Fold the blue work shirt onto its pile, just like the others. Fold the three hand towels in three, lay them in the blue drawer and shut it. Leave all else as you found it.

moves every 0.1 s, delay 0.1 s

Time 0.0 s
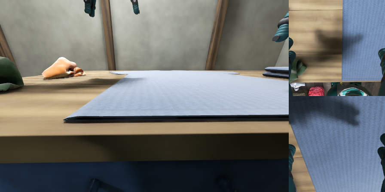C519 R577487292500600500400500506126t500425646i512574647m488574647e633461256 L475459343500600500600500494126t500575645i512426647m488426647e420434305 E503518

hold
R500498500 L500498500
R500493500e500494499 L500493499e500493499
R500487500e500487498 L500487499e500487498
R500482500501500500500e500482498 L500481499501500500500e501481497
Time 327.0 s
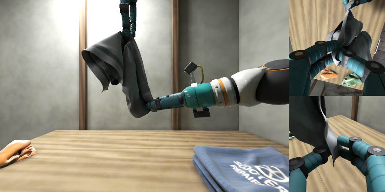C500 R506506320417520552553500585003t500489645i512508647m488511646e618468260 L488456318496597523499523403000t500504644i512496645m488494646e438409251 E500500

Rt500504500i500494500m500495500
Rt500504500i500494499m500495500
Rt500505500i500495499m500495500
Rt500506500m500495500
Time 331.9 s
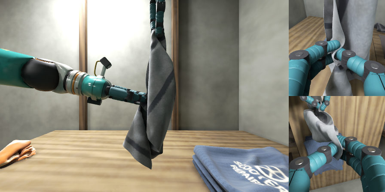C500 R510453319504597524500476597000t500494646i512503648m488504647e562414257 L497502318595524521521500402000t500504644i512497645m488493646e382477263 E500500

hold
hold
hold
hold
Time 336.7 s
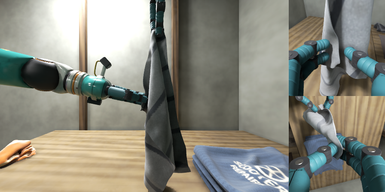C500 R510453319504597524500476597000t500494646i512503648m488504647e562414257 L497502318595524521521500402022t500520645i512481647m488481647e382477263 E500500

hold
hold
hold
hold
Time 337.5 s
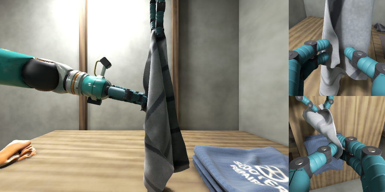C500 R510453319504597524500476597000t500494646i512503648m488504647e562414257 L497502318595524521521500402022t500520645i512481647m488481647e382477263 E500500

hold
hold
hold
hold
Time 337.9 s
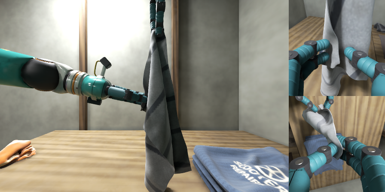C500 R510453319504597524500476597000t500494646i512503648m488504647e562414257 L497502318595524521521500402022t500520645i512481647m488481647e382477263 E500500

hold
hold
hold
hold
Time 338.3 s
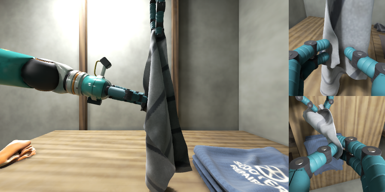C500 R510453319504597524500476597000t500494646i512503648m488504647e562414257 L497502318595524521521500402022t500520645i512481647m488481647e382477263 E500500

hold
hold
hold
hold
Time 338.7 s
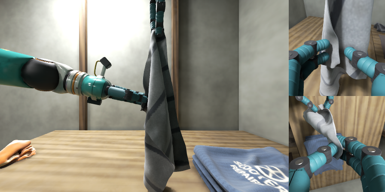C500 R510453319504597524500476597000t500494646i512503648m488504647e562414257 L497502318595524521521500402022t500520645i512481647m488481647e382477263 E500500

R500500500500501500500
R500500500500503501500 L499500500500499500500
R500500500500505501500 L498501500500498500500e498503498
R500499500500508502500 L498501500500497500500e497504497
R500499500500510503500 L497500500500497499500
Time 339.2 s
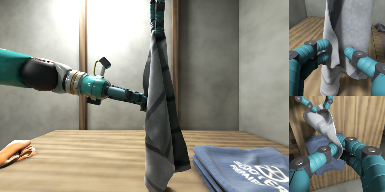C500 R510453319504597524504476597000t500494646i512503648m488504647e561414257 L497502318595524522523500403022t500520645i512481647m488481647e381477262 E500500

R500499500501511503500 L496500500500496499500
R500500500501511502500 L496501500500496500500
R500500499501511502500 L496500499501496500500
R500500500500511503500 L496500500501496499500
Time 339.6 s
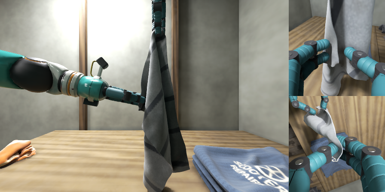C500 R510453319504597524521476595000t500494646i512503648m488504647e561413256 L495502318593524527528500404022t500520645i512481647m488481647e380477261 E500500

R500499500500511503500e497497496 L496500500500496499500e496502495
R500500500500511503500 L496500500500496500500e496500495
R499499499501511503500 L495500500500496500500e497497496
R500500500501511502500 L496502499500496500500t500501500i500499500
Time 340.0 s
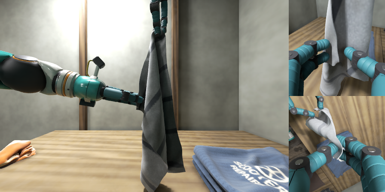C500 R510453319504597524537477590000t500494646i512503648m488504647e560412255 L494502318592523533534501406022t500520645i512481647m488481647e378477259 E500500

R500499500501511502500 L496501500500496499500
R500499500500511503500 L496500500500496499500
R500499500500511503500 L496500500500496500500
R500499500501511503500 L496500499500496500500
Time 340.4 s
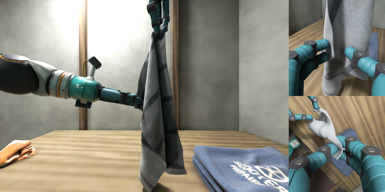C500 R509453319504597524553478582000t500494646i512503648m488504647e560412254 L492503318590522539540500408023t500521645i512480647m488481647e377476257 E500500

R500499500501511503500 L496500499500496499500
R500500500500510502500 L496500500500496499500
R500500500500508502500 L498501500500497500500
R500500500500506502500 L498501500
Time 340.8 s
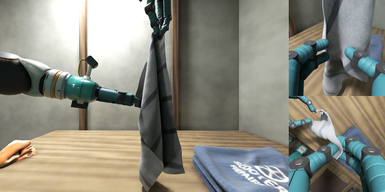C500 R510452319504597524567479572000t500494646i512503648m488504647e559411254 L490503318587521544545500411023t500521645i512480647m488481647e376473256 E500500

hold
R500499500500501500500
hold
hold
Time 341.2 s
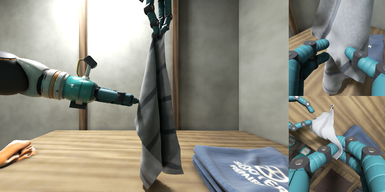C500 R510452319504597523571481568000t500494646i512503648m488504647e559411254 L489503318587521545546500411023t500521645i512480647m488481647e376472256 E500500

hold
hold
hold
hold
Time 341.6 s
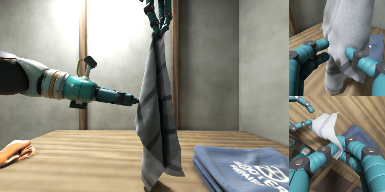C500 R510452319504597524571480568000t500494646i512503648m488504647e559411254 L489503318587521545546500411023t500521645i512480647m488481647e376472256 E500500

hold
hold
hold
hold
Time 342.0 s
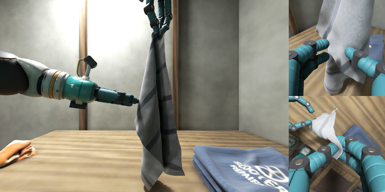C500 R510452319504597524571480568000t500494646i512503648m488504647e559411254 L489503318587521545546500411023t500521645i512480647m488481647e376472256 E500500

hold
hold
hold
hold
R500500500500497499500 L499500499
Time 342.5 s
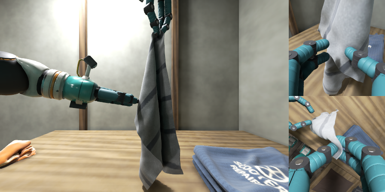C500 R510452319504597524571480568000t500494646i512503648m488504647e559411254 L489503318587521545546500411023t500521645i512480647m488481647e376472256 E500500

R500500500500493498500 L498500498
R500500501500489498500e501499499 L496500497
R501499501500486497500 L496500497
R500498501500485497500 L496500496501499500500
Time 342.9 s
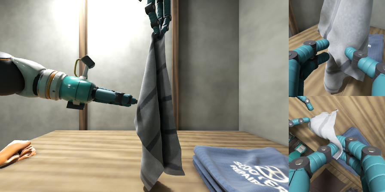C500 R510452319504597524561479576000t500494646i512503648m488504647e559411254 L488503317587521545546500411023t500521645i512480647m488481647e375472254 E500500

R500500502500485497500 L496501496
R501499502500485497500 L495500497500500500500
R500498501499485497500 L495499497
R500499500500486497500 L496500496
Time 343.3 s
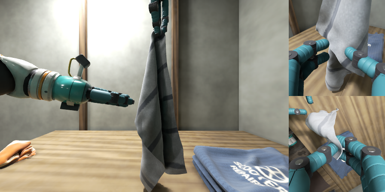C500 R510452320503597525541476588000t500494646i512503648m488504647e561412255 L486503316586521546547501412023t500521645i512480647m488481647e373472252 E500500

R500499500500486496500 L496500496
R501499501500485496500 L496500496
R500499502500485497500 L496500497
R500499501499485497500e501500501 L496501497
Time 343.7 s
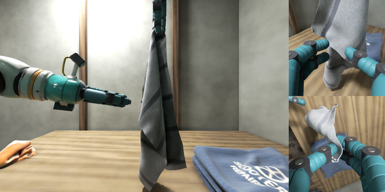C500 R510451320503597525519475595000t500494646i512503648m488504647e561414256 L484503314586521546547500412023t500521645i512480647m488481647e372473250 E500500

R500499501499485497500 L496500497
R500500501500486497500 L497500497
R501497500500486497500 L497498498
R501499501500485496500 L497500498
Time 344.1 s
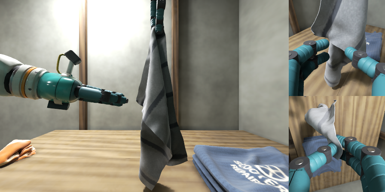C500 R510450320501597525499475597000t500494646i512503648m488504647e562413257 L483502313586521546547500412023t500521645i512480647m488481647e370472248 E500500

R500500502500485497500 L497501498
R500500502500485497500 L497501498
R501499501499485497500 L498500498
R501499501499486497500e499500500 L498500498
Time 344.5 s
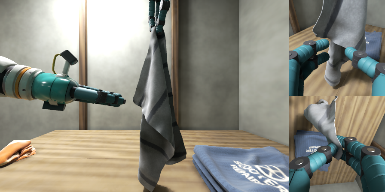C500 R510450321500597525473476593000t500494646i512502648m488504647e563415258 L481503312586521546547500412023t500521645i512480647m488481647e369473246 E500500

R501499501500486497500 L498500498500500499500
R500499501500485496500 L498500499
R500500501500485496500
R500500501500485497500 L499500500
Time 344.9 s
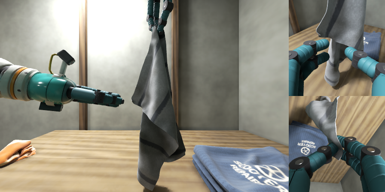C500 R510450321500597524451479585000t500494646i512502647m488504647e563415259 L481503311586520546547500412023t500521645i512480647m488481647e369474245 E500500

R501499501500486497500 L498500499
R501500501501486497500
R500500501501485497500 L498500499
R500499501500485497500
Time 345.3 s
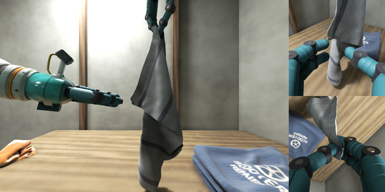C500 R511450322499597525433481571000t500494646i512502647m488504647e564416260 L480503311586520546547500412023t500521645i512480647m488481647e368475244 E500500

R500499501500485497500 L499501500
R500500501500485496500e499500500 L499501500
R500500501500486496500 L499500499
R499499501500486497500 L499500499
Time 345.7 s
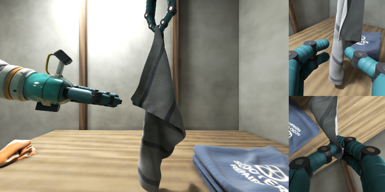C500 R511449322499597525417485554000t500495646i512502647m488504647e564417261 L479503311586520546547500412023t500521645i512480647m488481647e368475244 E500500

R500499501501485497500 L499499500
R501500501501485497500 L499500500
R501500501500485497500
R500500501500485497500 L499501499
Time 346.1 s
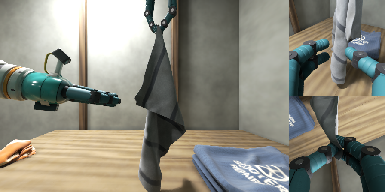C500 R511449323497597525407489534000t500495646i512502647m488504647e565418262 L479503311586520546547500412023t500521645i512480647m488481647e367475243 E500500

R500500501500485496500
R501500501500486496500
R500500501500486497500e500501500 L499500500
R500499501501485497500e500499499
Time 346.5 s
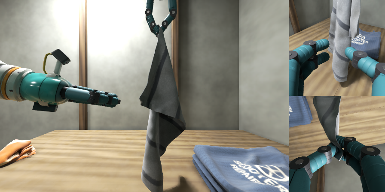C500 R511449323497597524401494512000t500495646i512502647m488504647e565419263 L479503310586520546547500412023t500521645i512480647m488481647e367475243 E500500

R500499501501485497500
R501502502500485497500 L500502499
R501500501500486497500
R500499501500489497500
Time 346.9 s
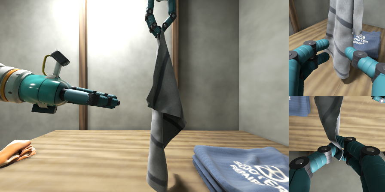C500 R511449324496597524401498489000t500495646i512501647m488504647e565420264 L478504310586520546547500412023t500521645i512480647m488481647e367476243 E500500

R500499500500492498500
hold
hold
hold
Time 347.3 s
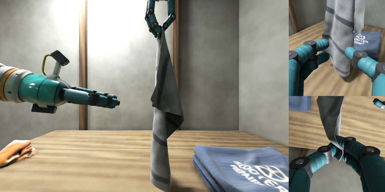C500 R511449324496597524402501480000t500495646i512501647m488504647e565421264 L478504310586520546547500412023t500521645i512480647m488481647e367476242 E500500

hold
hold
L499499500
hold
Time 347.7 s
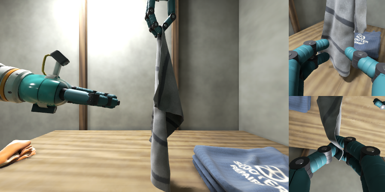C500 R511449324496597524402501480000t500495646i512501647m488504647e565421264 L478503310586520546547500412023t500521645i512480647m488481647e367476242 E500500

hold
hold
hold
hold
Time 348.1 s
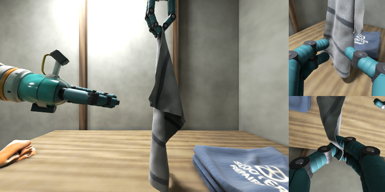C500 R511449324496597524402501480000t500495646i512501647m488504647e565421264 L478503310586520546547500412023t500521645i512480647m488481647e367476242 E500500

hold
hold
hold
hold
hold
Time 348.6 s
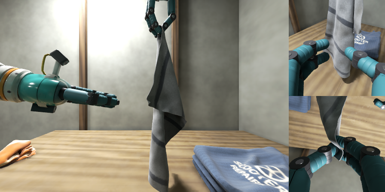C500 R511449324496597524402501480000t500495646i512501647m488504647e565421264 L478503310586520546547500412023t500521645i512480647m488481647e367476242 E500500

hold
hold
hold
hold
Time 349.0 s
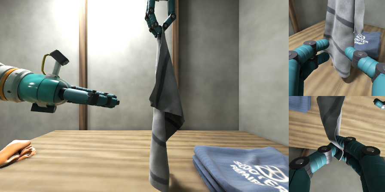C500 R511449324496597524402501480000t500495646i512501647m488504647e565421264 L478503310586520546547500412023t500521645i512480647m488481647e367476242 E500500

hold
hold
hold
L503496495499499501500
L507492489499498503500
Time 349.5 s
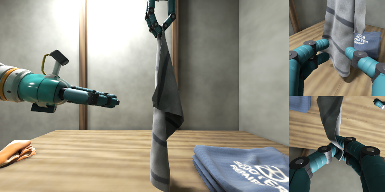C500 R511449324496597524402501480000t500495646i512501647m488504647e565421264 L478503310586520546547500412023t500521645i512480647m488481647e367476242 E500500

L509489487498497503500
L509488486497497503500
L509489486497497504500e510465501
L511489487497497505500
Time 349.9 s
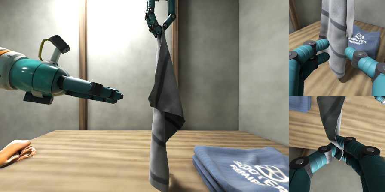C500 R511449324496597524402501480000t500495646i512501647m488504647e565421264 L482499305584525548550499413024t500521645i512480647m488481647e370461243 E500500

L512491488496496505500
L513492490497496505500e520463505
L515496492496497504500e528457508
L515498494496498504500e539446507
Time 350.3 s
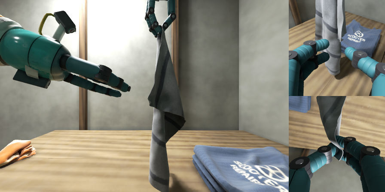C500 R511449324496597524402501480000t500495646i512501647m488504647e565421264 L487496300579533552555499416024t500521645i512480647m488481647e377446245 E500500

L509498497497497504500e548439500
Re501500500 L507495498498496504500e551441492
L509495497498496504500e551451491
L510498498497496504500e543466494
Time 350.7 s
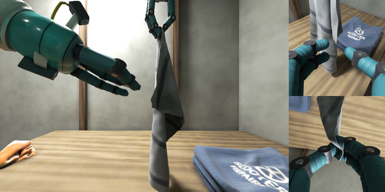C500 R511450324496597524402501480000t500495646i512501647m488504647e565421264 L491494298575540553558498419024t500521645i512480647m488481647e396422245 E500500

L511499500497497504500e531479497
L512501503e520492505
L512507507499499501500e511504515
L510510509e506509518
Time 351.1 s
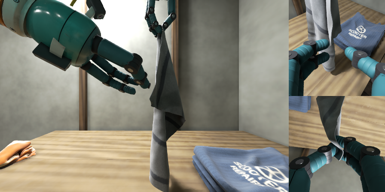C500 R511449324496597524402501480000t500495646i512501647m488504647e565421263 L496494298571545555562499421024t500521645i512480647m488481647e410412244 E500500

L507507508e503508513
L504500504e501504505
R500502499 Le500503504
hold
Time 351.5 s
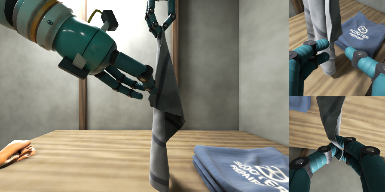C500 R511450324496597523402501480000t500495646i512501647m488504647e565421264 L499497301570546555562498422024t500521645i512480647m488481647e412415250 E500500

L500500500
hold
hold
hold
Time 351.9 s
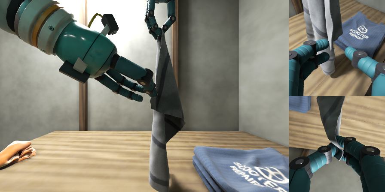C500 R511451324496597524402501480000t500495646i512501647m488504647e565421264 L499498301570546555562498422024t500521645i512480647m488481647e412416250 E500500

hold
hold
hold
hold
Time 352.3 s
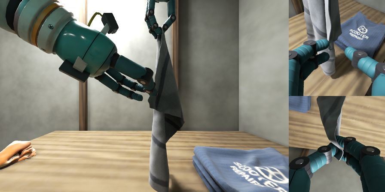C500 R511450324496597524402501480000t500495646i512501647m488504647e565421263 L499498301570546555562499422024t500521645i512480647m488481647e412415250 E500500

hold
hold
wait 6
L501501504i500499500m500499500
L501502507t500501500m500498500e496507506
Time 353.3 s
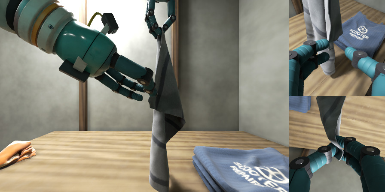C500 R511450324496597524402501480000t500495646i512501647m488504647e565421263 L499498301570546555562499422024t500521645i512480647m488481647e412415250 E500500

L502503510e494509508
L502504511e497510510
L504503511e500508510
L506506509e503508512
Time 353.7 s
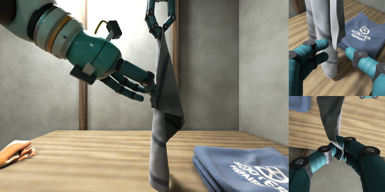C500 R511449324496597524402501480000t500495646i512501647m488504647e565421264 L500498305570546555562499422026t500522646i512479647m488479647e411418253 E500500

L510504508
L511506507
L509506505
L507504503
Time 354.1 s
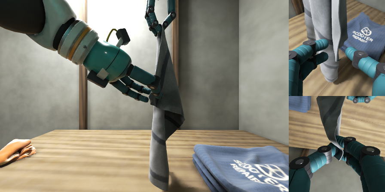C500 R511448324496597524402501480000t500495646i512501647m488504647e565420264 L504499308570546555562499422026t500522646i512479647m488479647e414419258 E500500

L504502501
hold
hold
hold
hold
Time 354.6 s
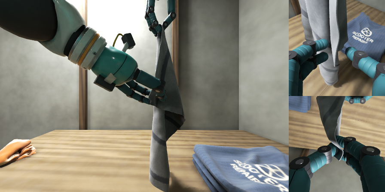C500 R511448324496597524402501480000t500495646i512501647m488504647e565420264 L506500309570546555562499422026t500522646i512479647m488479647e416420260 E500500

Lt500496500i500504500m500504500
L499500500t500497499i500503499m500503499
Lt500497500i500504500m500504500
Lt500495500i500505500m500506500
Lm500505500
Lt500499500i500501500m500501500
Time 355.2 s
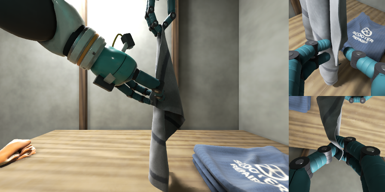C500 R511448324496597524402501480000t500495646i512501647m488504647e565420264 L506500309570546555562499422018t500518645i512483647m488483647e416420260 E500500

Lt500495498i500505498m500505498
Lt500497500i500504500m500504500
Lt500496500i500504500m500505500
Lt500497501i500503501m500504501
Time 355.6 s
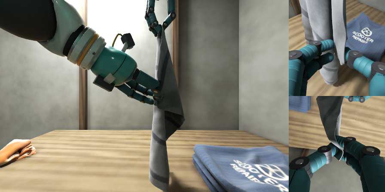C500 R511448324496597524402501480000t500495646i512501647m488504647e565420264 L506500309570546555562499422007t500513645i512489646m488489646e416420260 E500500

Lt500496500i500504500m500505500
Lt500496500i500505500m500505500
Lt500496500i500505500m500506500
Lt500496500i500505500m500505500
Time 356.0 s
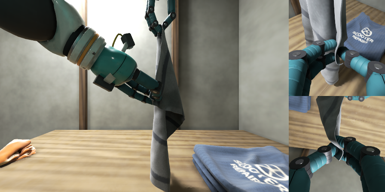C500 R511448324496597524402501480000t500495646i512501647m488504647e565420264 L506500309570546555562499422000t500509645i512493647m488494647e416420260 E500500

Lt500495500i500506500m500506500
Lt500494500i500507500m500506499
Lt500495498i500505498m500506498
Lt500488495i500509496m500511495
Lt500483491i500513493m500515493
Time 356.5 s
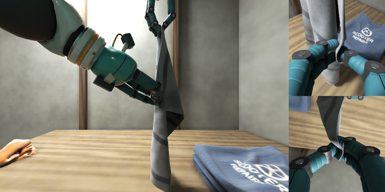C500 R511448324496597524402501480000t500495646i512501647m488504647e565420264 L506500309570546555562499422000t500509647i512495648m488495649e416420260 E500500

Lt500482492i500514494
hold
Lt500483492
L499500499
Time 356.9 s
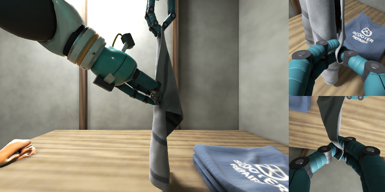C500 R511448324496597524402501480000t500495646i512501647m488504647e565420264 L506500309570546555562499422000t500508647i512496648m488496648e416420260 E500500

R501500499500503501500 L496499499500502501500
R502500499500507501500 L493498500500503503500
R504500498500510502500 L490496501500504505500
R505501498500512503500e505496495 L488495501499505506500
